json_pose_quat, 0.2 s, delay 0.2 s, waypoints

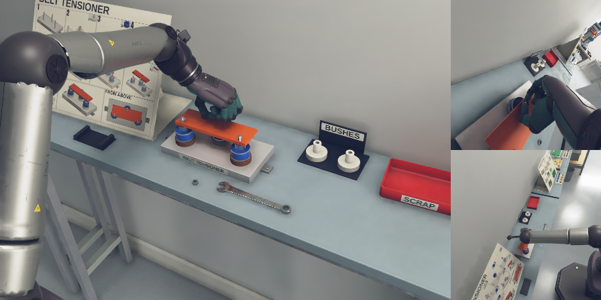R 661 2 956, -1 0 -100, 40 -91 0, 2, tips 17 33 106, 19 58 108, 7 43 73, -10 40 65, -21 39 58. Base. Camera -100 -523 1641, 63 43 -64, 52 -85 -6
{"arm": {"position": [0.661, 0.002, 0.956], "rotation": [0.002, -0.978, -0.207, 0.003], "gripper": 0.002, "thumb": [0.017, 0.033, 0.106], "index": [0.019, 0.058, 0.108], "middle": [0.007, 0.043, 0.073], "ring": [-0.010, 0.040, 0.065], "little": [-0.021, 0.039, 0.058]}, "base": [0.000, 0.000, 0.000]}

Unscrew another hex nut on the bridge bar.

{"arm": {"position": [0.661, 0.002, 0.957], "rotation": [0.000, -0.889, -0.457, -0.001], "gripper": 0.000, "thumb": [0.019, 0.042, 0.101], "index": [0.020, 0.049, 0.102], "middle": [0.007, 0.043, 0.070], "ring": [-0.010, 0.040, 0.062], "little": [-0.020, 0.039, 0.057]}}
